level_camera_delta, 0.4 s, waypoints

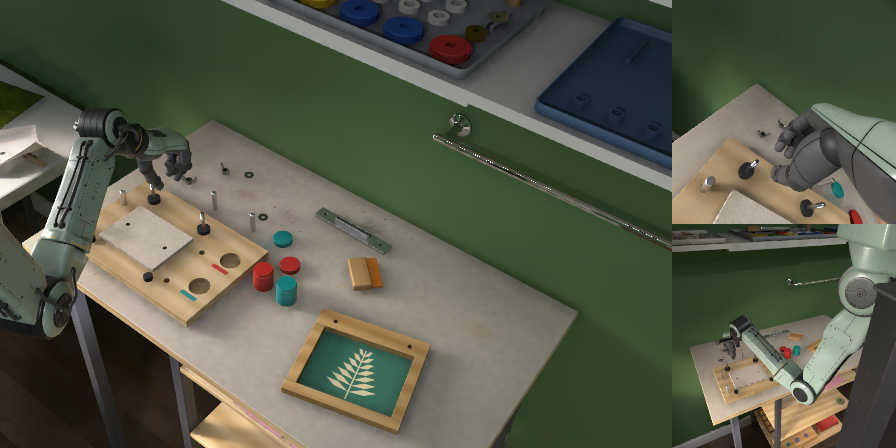R -310 1049 1223, 5 100 6, 60 -8 80, 22, tips 19 35 149, 31 77 150, 8 77 150, -13 49 79. Base. Camera 1148, 4 69 72, 100 -5 0

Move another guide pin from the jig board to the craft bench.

R413499491500499501499t500500500i500500500m500500500r500500501 B500500500
